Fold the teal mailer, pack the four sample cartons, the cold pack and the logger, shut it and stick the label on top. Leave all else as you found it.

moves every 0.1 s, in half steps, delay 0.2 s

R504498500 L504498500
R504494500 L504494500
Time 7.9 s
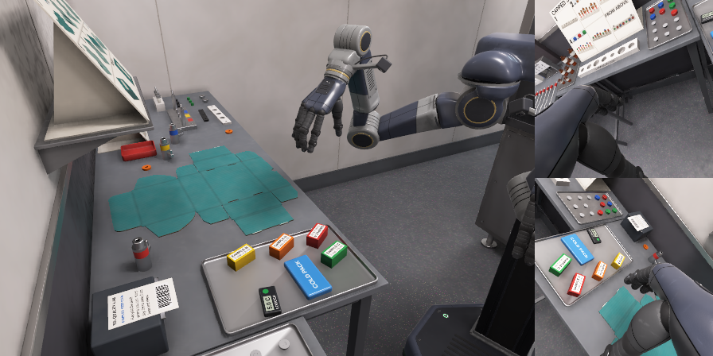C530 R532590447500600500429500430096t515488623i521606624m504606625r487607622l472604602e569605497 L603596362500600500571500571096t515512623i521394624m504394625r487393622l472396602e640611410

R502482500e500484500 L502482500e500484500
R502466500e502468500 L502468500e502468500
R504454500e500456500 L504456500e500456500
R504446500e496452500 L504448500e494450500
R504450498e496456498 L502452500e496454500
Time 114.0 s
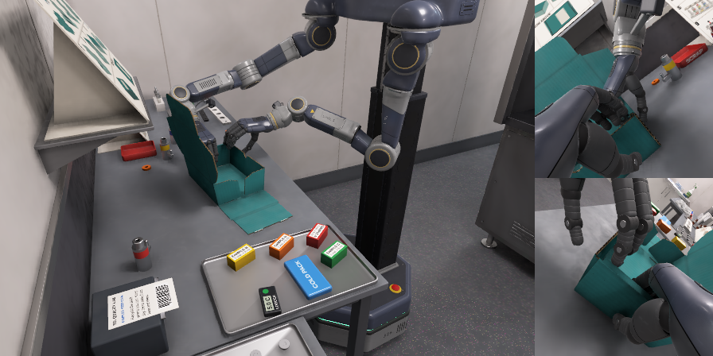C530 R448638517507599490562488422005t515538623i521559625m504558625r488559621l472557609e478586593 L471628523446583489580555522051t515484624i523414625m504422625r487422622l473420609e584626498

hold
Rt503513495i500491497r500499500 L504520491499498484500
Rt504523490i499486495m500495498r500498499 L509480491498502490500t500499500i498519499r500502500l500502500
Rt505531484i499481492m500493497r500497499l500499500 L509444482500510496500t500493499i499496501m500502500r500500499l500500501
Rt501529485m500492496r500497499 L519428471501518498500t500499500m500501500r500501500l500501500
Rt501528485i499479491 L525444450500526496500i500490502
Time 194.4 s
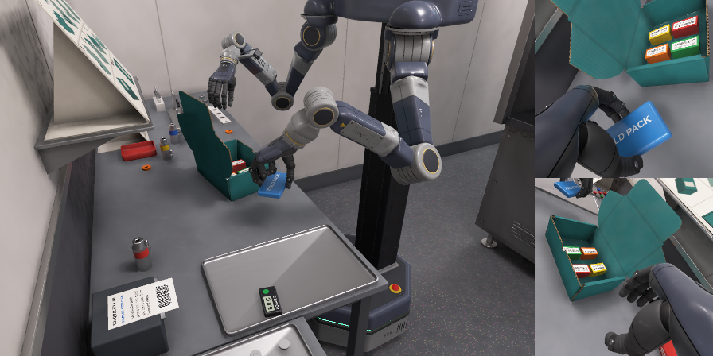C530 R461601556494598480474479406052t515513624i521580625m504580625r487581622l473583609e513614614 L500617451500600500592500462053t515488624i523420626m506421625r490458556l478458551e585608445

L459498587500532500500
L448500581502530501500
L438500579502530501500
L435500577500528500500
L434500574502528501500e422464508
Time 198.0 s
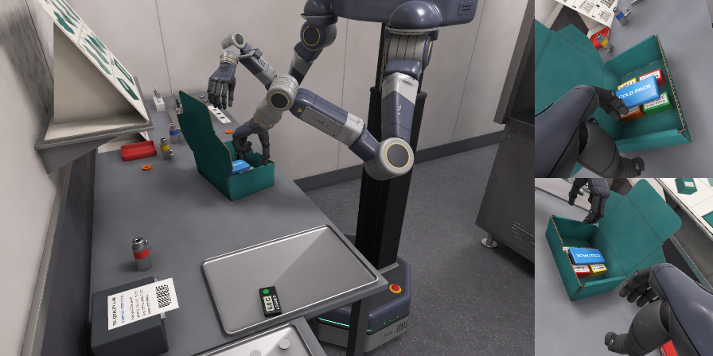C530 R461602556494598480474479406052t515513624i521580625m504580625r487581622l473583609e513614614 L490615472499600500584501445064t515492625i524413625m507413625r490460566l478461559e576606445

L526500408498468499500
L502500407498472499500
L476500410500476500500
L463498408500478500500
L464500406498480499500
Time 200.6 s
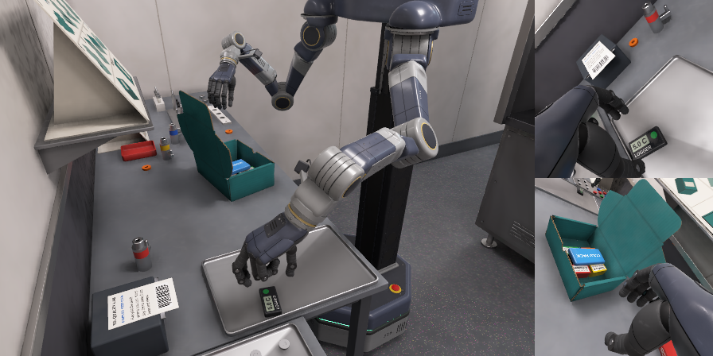C530 R461601555494598480474479406052t515513624i521580625m504580625r487581622l473583609e513614614 L497624373500600500598500518065t515493625i524413625m507413625r490460566l479461560e576586430

L502532501500496500500t500496500i500505500m500505500
L502564501500494500500t500491500i500509500m500509500
L501570503t500497500i500501500m500502500
L500554500t500489499i500504500m500504499r500500498l500500498
L502530501t500497500i500504500m500504500r500500501l501500500
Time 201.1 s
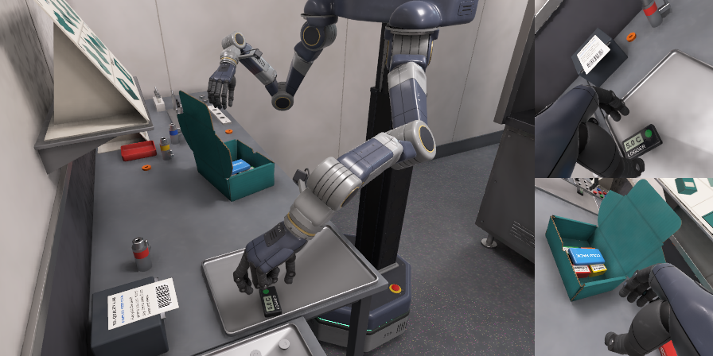C530 R461601556494598480474479406052t515513624i521580625m504580625r487581622l473583609e513614614 L496633373500600500598500520054t515488625i524419625m506419625r490460566l479461560e575590432

Lt500496500i500505500m500505500r500500501
L503500504t500498500i500502500m500502500r500500501l500500501
Lt500489498i499505499m500504499r500500497l500500498
Lt500494500i500508500m500507500r500500499l499500500
Lt500490500i500512500m500511500l500500501
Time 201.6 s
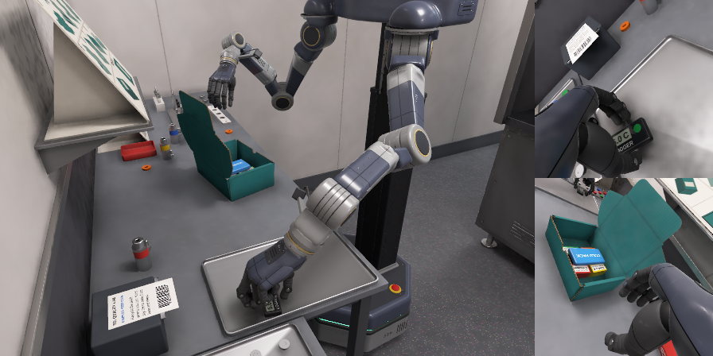C530 R461601556494598480474479406052t515513624i521580625m504580625r487581622l473583609e513614614 L496639373500600500598500520045t515482624i524422626m506423625r490460566l479461560e574591433

Lt500492501i500511500m500511501r500500502l500500501
L502498501t500502500i500503500m500505500
L502500501t501492498i499502499m500502499r500500499l501500499
Lt502482495i499506498m499504497r500500497l501500497
Lt502475492i499508497m499507496
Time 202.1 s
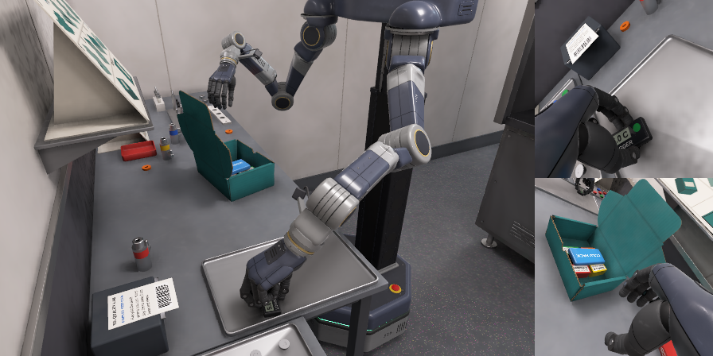C530 R461601556494598480474479406052t515513624i521580625m504580625r487581622l473583609e513614614 L496639373500600500598500520031t515478625i524432626m507432626r490460566l478461560e574591433

Lt502478493i499510497r500500497
Lt502478493i499513497m500511496r500500497l501500497
L501494503t501479494m500512496
L501476503r500500497
L502456501r500500497l500500498e506484487
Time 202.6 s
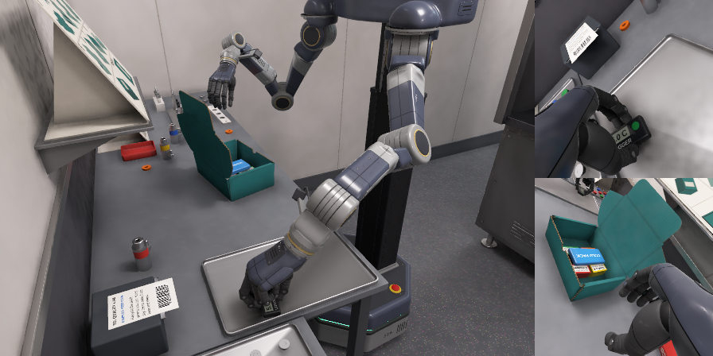C530 R461601555494598480474479406052t515513624i521580625m504580625r487581622l473583609e513614614 L496640373500600500598500520029t516474624i524430625m506430625r490460562l479461556e574591433

L504446502
L504450502
L501470503t503477493m499511497r500499498l500499498
hold
hold
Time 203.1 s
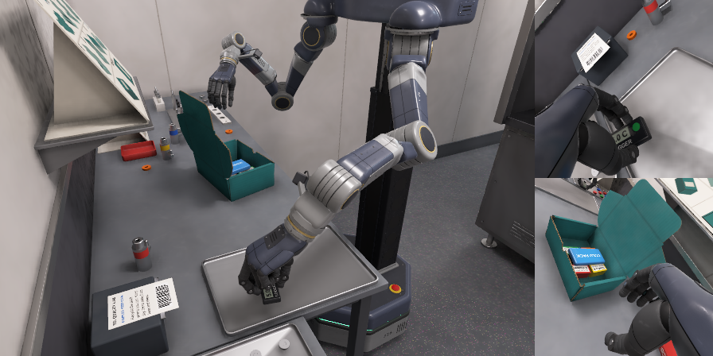C530 R461601556494598480474479406052t515513624i521580625m504580625r487581622l473583609e513614614 L497629373500600499598500520029t515475624i524431625m507431625r491460558l479461553e576588430

Lr499499499l500499499
L500492509
L497474541500508500500
L496456576500518500500r500498499l500499500
L495456596500524500500
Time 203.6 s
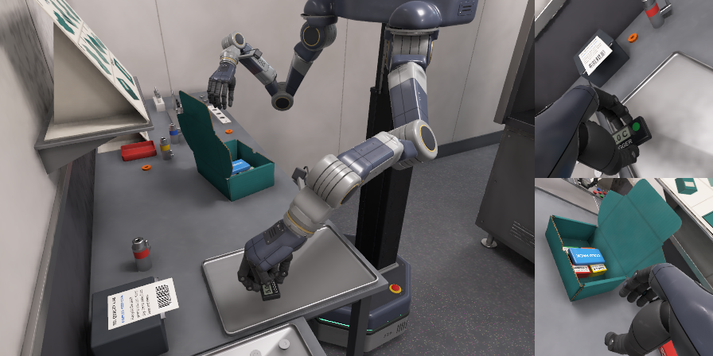C530 R461601555494598480474479406052t515513624i521580625m504580625r487581622l473583609e513614614 L496627375500600500598500520029t515475624i524431625m506431625r490459556l478459551e577589431

L495466600500526500500
L493480604501530498500e510518512
L492488606503532499500e506516510
L491492607503534499500
L493492608502534501500
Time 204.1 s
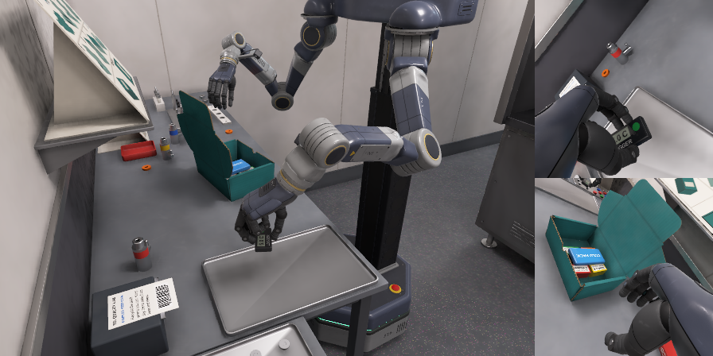C530 R461601556494598480474479406052t515513624i521580625m504580625r487581622l473583609e513614614 L494618401500600499600500495029t515475624i524431625m506431625r490457556l478458551e582595434

L492492610500534500500
L493492608501534498500
L497492606503532499500e490508511
L503494606502532501500e495510511
L511496604500532500500
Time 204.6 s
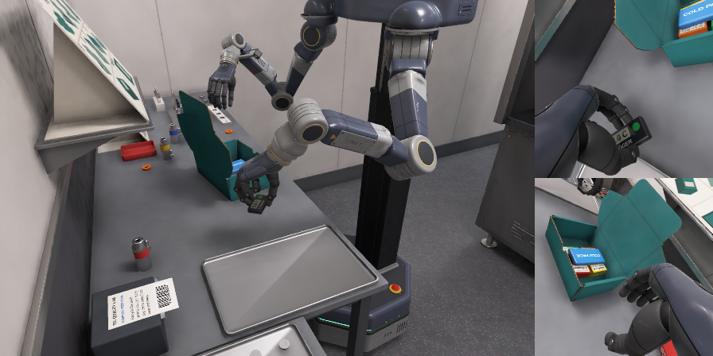C530 R461601556494598480474479406052t515513624i521580625m504580625r487581622l473583609e513614614 L492616431500600499593500463029t515475624i524431625m506431625r490457556l478458551e580600439

L515498604501530498500
L513500605502530501500
L507500602502528501500
L486500596501524498500
L463500589501522498500
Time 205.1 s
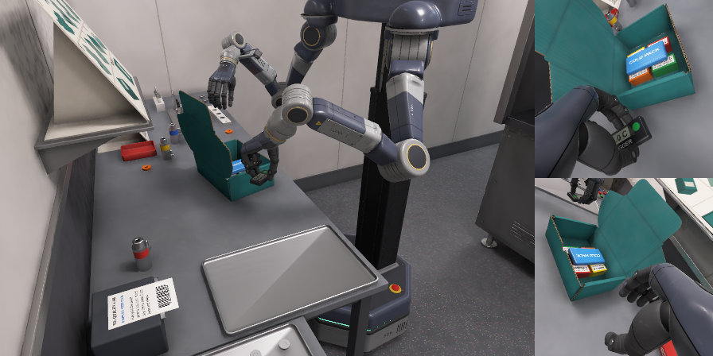C530 R461601556494598480474479406052t515513624i521580625m504580625r487581622l473583609e513614614 L494616460499600500578500438029t515475624i524431625m506431625r490457556l478458551e577605443

L443502583500520500500e434476503
L435502581502518501500e428472506
L436502580502518501500e425472516
L437504578501516503500e428474524
L446520569501514503500
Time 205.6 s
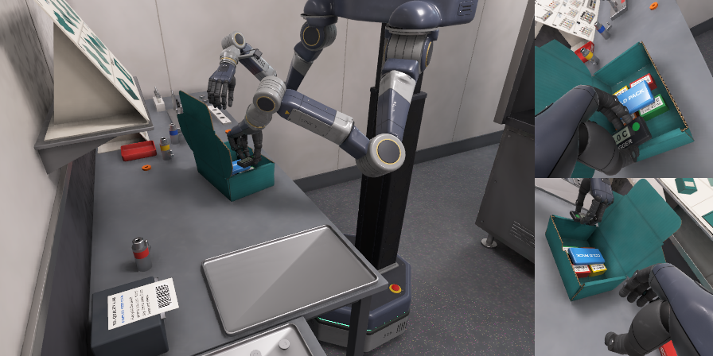C530 R461602556494598480474479406052t515513624i521580625m504580625r487581622l473583609e512614614 L480617484501600500564499423029t515475624i524431625m506431625r490457556l478458551e559599446

L458538553499510502500
L476548530
L491550513t501483495i499509497m500508497
L499534502t500494499i499503499m500503499
L501514498t500501500i500499500m500499500
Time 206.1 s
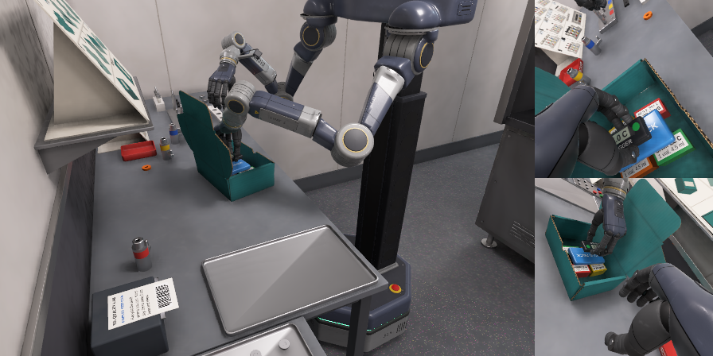C530 R461602556494598480474479406052t515513624i521580625m504580625r487581622l473583609e513614614 L468626499501600499557499418029t515475624i524431625m506431625r490457556l478458551e550598453

Lt500502500i500498500m500498500
Lt500503500i500497500m500497500
Lt500504500i500496500m500496500
Lt500508500i500492500m500492500r500500503l501502502
Lr500501504l501503503
